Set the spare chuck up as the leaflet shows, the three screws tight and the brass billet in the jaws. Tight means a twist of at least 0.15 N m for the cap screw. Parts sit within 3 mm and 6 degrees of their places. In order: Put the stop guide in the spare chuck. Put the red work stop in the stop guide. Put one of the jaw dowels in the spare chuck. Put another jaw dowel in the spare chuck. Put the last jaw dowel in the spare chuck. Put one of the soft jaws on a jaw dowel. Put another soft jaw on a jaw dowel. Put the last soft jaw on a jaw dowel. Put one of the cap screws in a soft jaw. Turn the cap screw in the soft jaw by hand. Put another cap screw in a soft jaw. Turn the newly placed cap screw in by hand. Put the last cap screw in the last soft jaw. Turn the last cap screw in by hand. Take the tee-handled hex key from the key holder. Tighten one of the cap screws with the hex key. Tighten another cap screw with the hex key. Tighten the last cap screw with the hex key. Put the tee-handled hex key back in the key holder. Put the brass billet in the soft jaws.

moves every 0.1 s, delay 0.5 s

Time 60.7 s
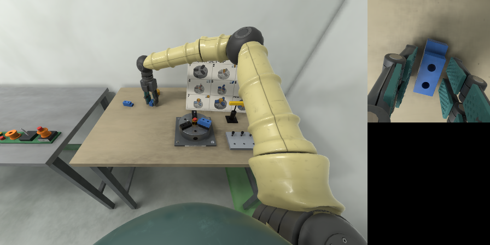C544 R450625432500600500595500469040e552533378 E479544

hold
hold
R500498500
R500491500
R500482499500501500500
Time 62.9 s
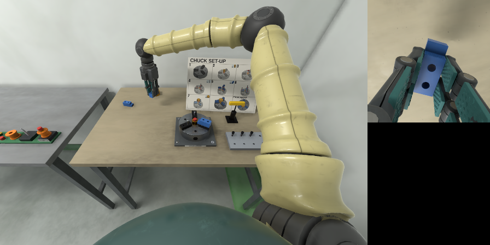C544 R456602425500600500587500450024e561519371 E479544

R531497460499511499500e536489483
R531499460499511499500e535490483
R531500460499511499500e535491482
R531499459499511500500e535492481
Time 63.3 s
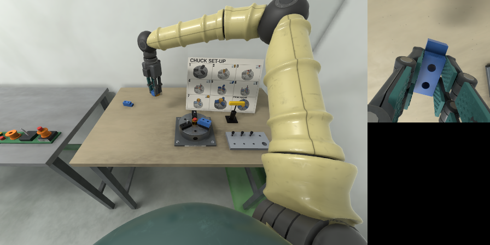C544 R465595413499600501580501440024e575511365 E479544

R531499460499510500500e535495481
R531500460499510499500e534496480
R531502460499511499500e533498480
R529503462499510499500e531500481
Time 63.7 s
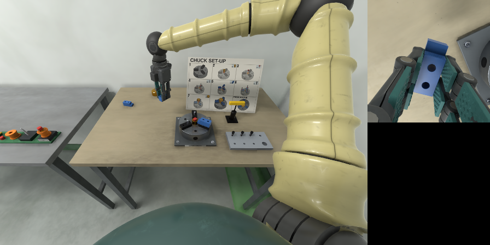C544 R478594396500600501570501428024e591507357 E479544

R526504466499508499500e528501483
R519507475499505499500
R511510485
R505509493
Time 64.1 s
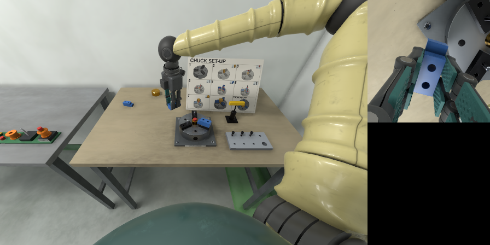C544 R492594378499600501557501418024e606505348 E479544

R502506498
hold
hold
R499500500
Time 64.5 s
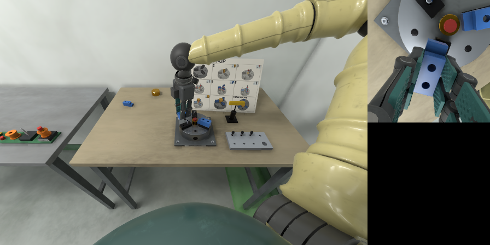C544 R501596366500600500549500413024e615506343 E479544

hold
hold
hold
R500501499
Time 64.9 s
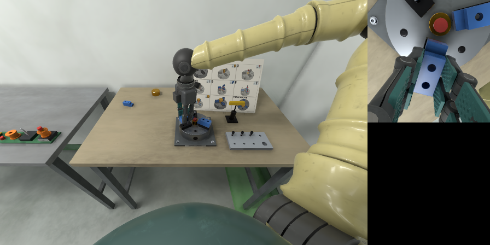C544 R503599365500600500549500413024e615506343 E479544

R500502499
R500503499
R500504500500500501500
R500504500
R500504500
R499503499
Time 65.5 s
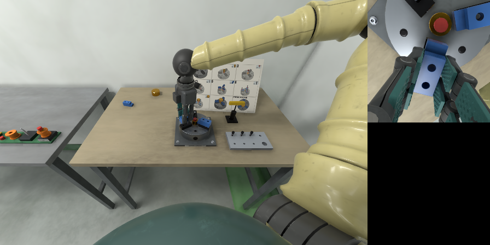C544 R503600364500600500549500413024e615506343 E479544

R499503499
hold
hold
R500500500
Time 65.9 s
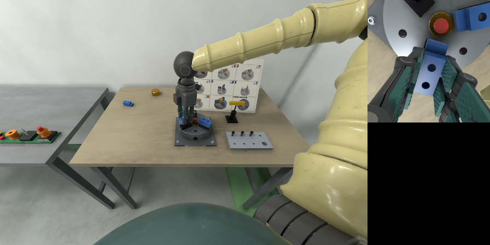C544 R503602365499600500549500413024e615507343 E479544

hold
hold
R500504500
R500509500
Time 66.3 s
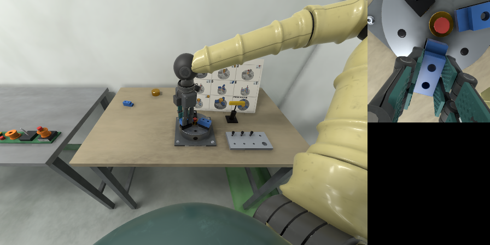C544 R503602364499600500549500413024e615507344 E479544

R500509500
R499505499500500500514
R499502499500500500508
hold
hold
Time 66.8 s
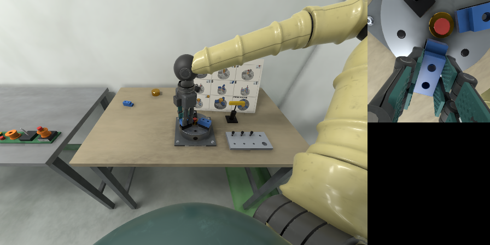C544 R503605365500600500549500413024e615508345 E479544

R500497500e502502501
R500489500e503500498
R497481502e500495496
R483481510500502500500e484490502
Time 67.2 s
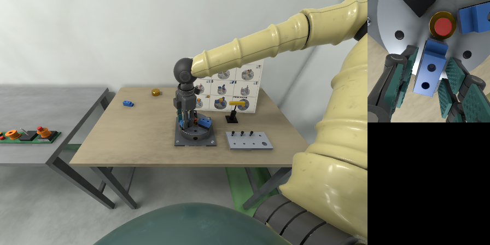C544 R503606364500600500549500413032e614508345 E479544

R468485521500504500500e466486511
R457492528500506499500e455486517
R455496531500509500518e450489519
R455498530501511500500e451492517
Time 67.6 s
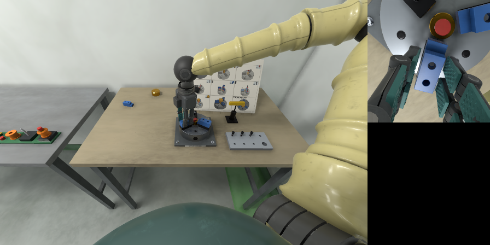C544 R502602365499600500549500413032e615508344 E479544

R455499530501511500500e451495516
R454500530501510501500e451498515
R453500531501510501500e451499514
R454500531501511501500e450501513
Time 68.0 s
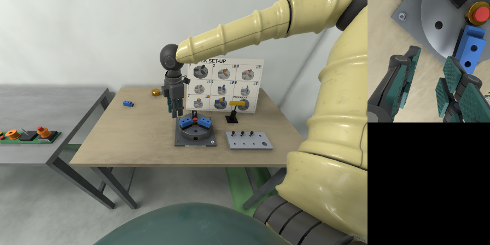C544 R486598376500600499540499408035e597502351 E479544

R455500531500511501500e452504512
R454500531501511501500e451507511
R454500531501511500500e451508509
R454500531501511500500e450510508
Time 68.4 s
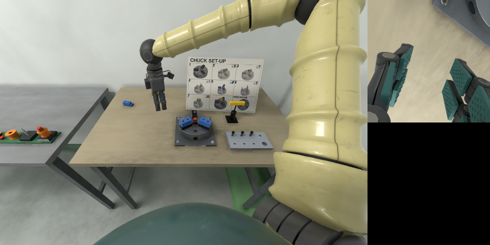C544 R466597389500600500525500403050e575500358 E479544

R454501531501511501500e451513507
R455501531501510501500e451515505
R456502531501510501500e450517504
R456506530501511500500e450522504
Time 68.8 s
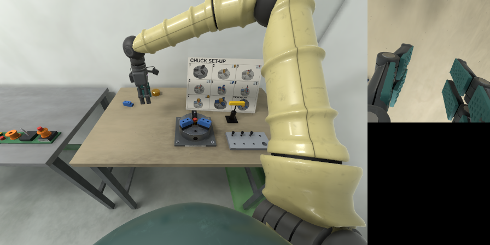C544 R446597403500600499509499400050e553503363 E479544

R457512529501511500500e450527504
R462522526502510501500e455530504
R470531521502508501500
R482532513501505500500
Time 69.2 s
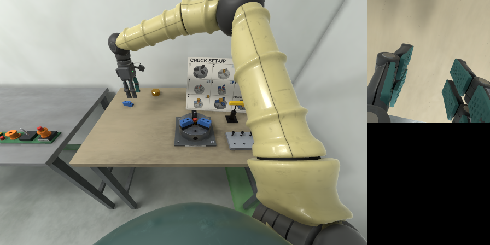C544 R427597417500600499493499400050e531510365 E479544

R492527506
R498517502501501501500
R500509500
R501503500
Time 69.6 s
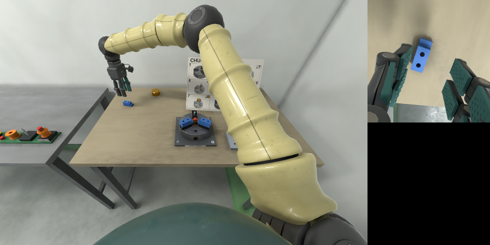C544 R410606428500600499479499402050e511523367 E479544

hold
hold
R502509499500500500490
R504518499
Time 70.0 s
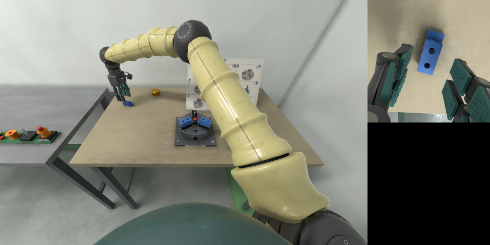C544 R408615429500600500477500403050e508528368 E479544

R503520500
R502515500e501508504
R500510499e501506503
R500506499e500503502
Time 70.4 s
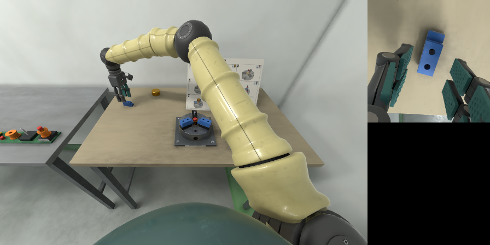C544 R409616429499600500477500403044e508528369 E479544

R500503499e500500500
Re500501500
R500499500
R500499500500500500460
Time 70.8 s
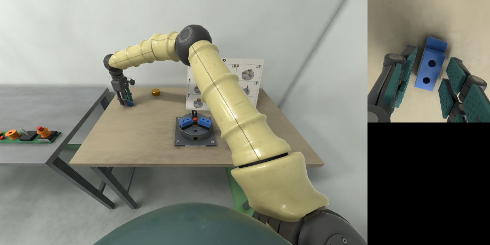C544 R410623429500600500477500403040e509531370 E479544

hold
hold
R500500500
R500499500
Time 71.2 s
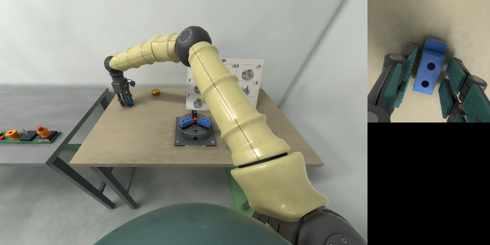C544 R410624429500600500477500403040e509531370 E479544

R500492500
R500483499
R501472498501503500500
R504466497500507499500
R508465495500510499500e510479494
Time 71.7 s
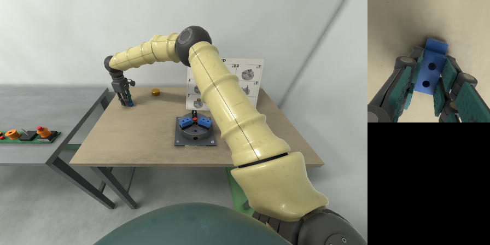C544 R410624429499600500477500403024e509531370 E479544

R512471493500512500500
R513480492500510500500
R511489492499506500500
R506496495499503500500
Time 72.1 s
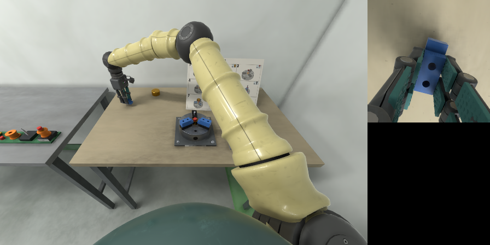C544 R410615428499600501474500404024e510525367 E479544

hold
hold
hold
R503490498
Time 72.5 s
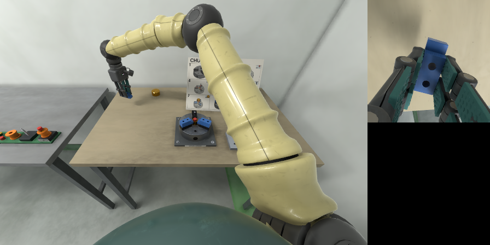C544 R415605425500600501460500409024e516517366 E479544

R508481496500502500500
R521478491500507500500
R533481486500511500500
R542485483500514500500e541472491
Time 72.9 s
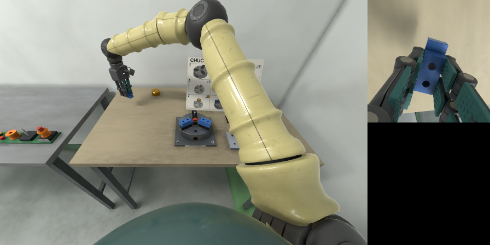C544 R416604425500600500458500409024e517517366 E479544

R548490481499516499500e544473490
R550495480499517499500e544475488
R550498480499518499500e543476486
R550499480499518500500e541478484
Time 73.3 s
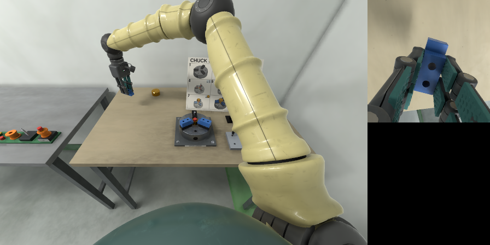C544 R422598422500600500452500412024e526507363 E479544

R550499480499518500500e540479482
R549500480499517499500e539481482
R549500481500517499500e537481481
R549499481500518499500e537482479
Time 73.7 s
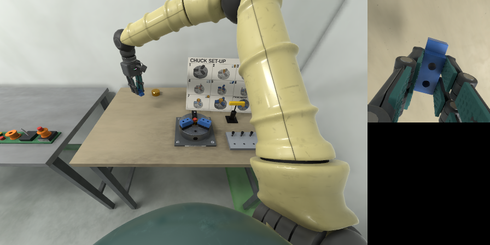C544 R443594414499600501432500427024e545496357 E479544

R549499480499518499500
R549499480499517499500
R549500480499517499500
R549500480500518500500e535488473
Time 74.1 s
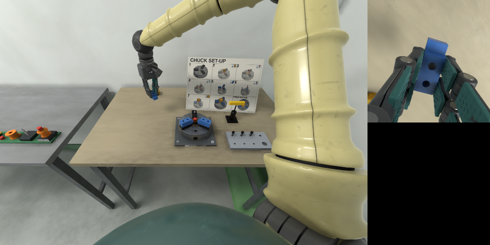C544 R464594405499600501415500447024e562487349 E479544

R549501480500518499500e535490473
R548502481499516499500
R543503483499513499500
R533506486500508499500
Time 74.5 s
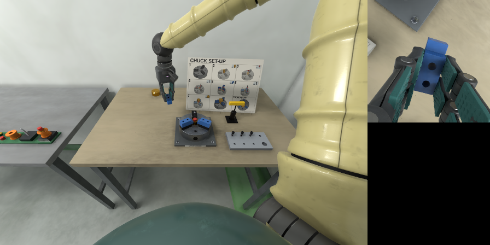C544 R486594397500600500404500471024e578480338 E479544

R522508491500503499500
R510508496
R503507499e502503503
hold
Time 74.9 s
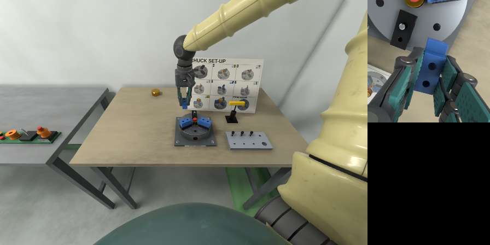C544 R506595388499600500400499496024e593477326 E479544

hold
hold
R499502501
R499503501
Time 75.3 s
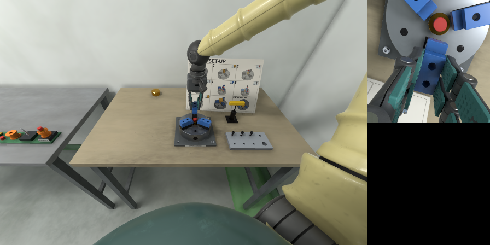C544 R515598385500600500400500501024e597477324 E479544

R500504500
R500504500
R499504500
R499503500
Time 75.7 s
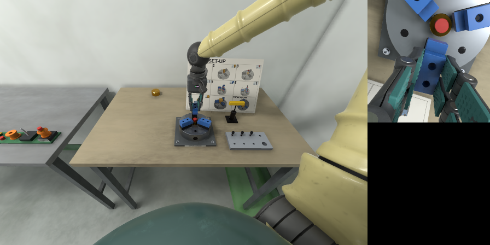C544 R515599385500600500400500501024e596477325 E479544

R500503500
R500503499
hold
hold
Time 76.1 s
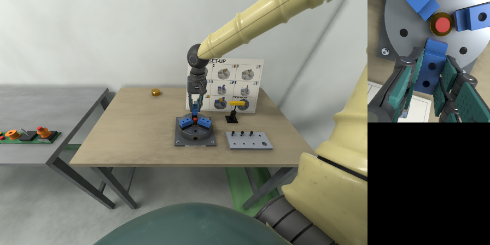C544 R515601385500600500400500501024e596477326 E479544

hold
R500504500
R499509500
R499509500
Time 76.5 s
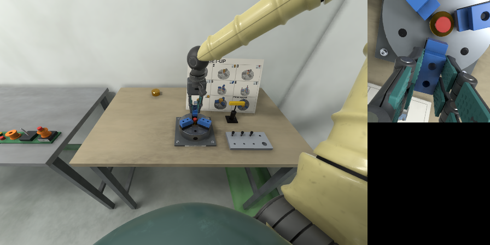C544 R515603385500600500400500501024e595478326 E479544

R500505500500500500515
R500503499500501500508
hold
R500500500500500500500
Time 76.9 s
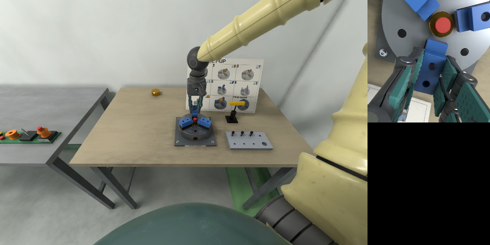C544 R515604385500600500400500501024e594478327 E479544

R500497500
R500492500e506501497
R499486500
R500478500
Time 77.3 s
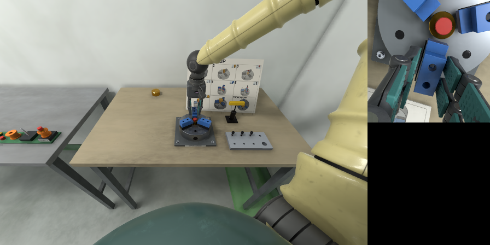C544 R514606385500600500400500502032e593478328 E479544

R499471500
R499469499e510495487
R500472499
R500478500
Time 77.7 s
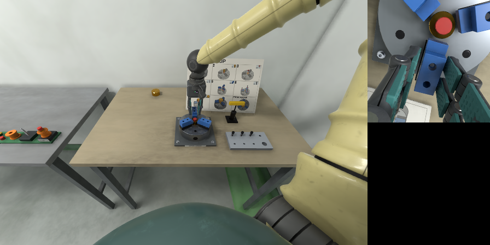C544 R515604385500600500400500501032e595478326 E479544

R499485500
R499493500
R499498500
hold
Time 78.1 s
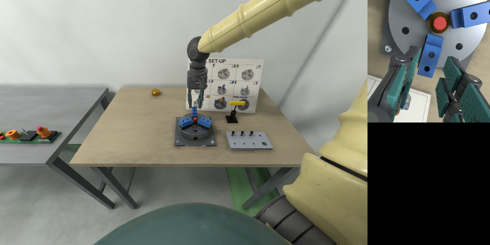C544 R515592385500600500400500501032e599475321 E479544

hold
hold
B500500492
B500500477
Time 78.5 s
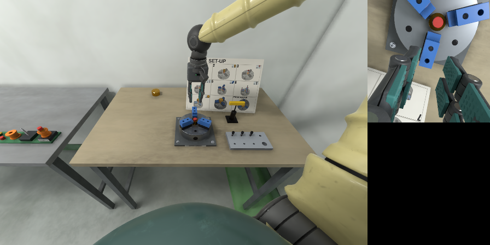C544 R515586385500600500400500501032e599474319 E479544

R502499499 B500500461
B500500448
R502500499 B500500438
B500500433
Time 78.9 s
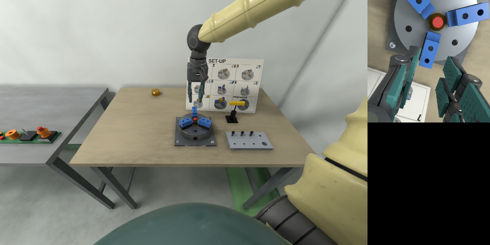C544 R514586385500600500400500501032e599474319 E479544

B500500431
B500500433
B500500440
B500500452
